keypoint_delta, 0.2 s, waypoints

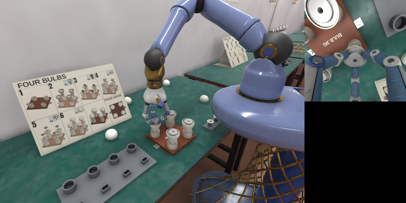R 5 394 583, 0 100 0, -95 0 30, 32, tips 0 -24 146, 21 12 147, -21 12 147. Base. Camera 491, -1 47 88, 100 2 0

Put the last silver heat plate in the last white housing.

R500500500505500499496500501t500495500i503502499m496502499
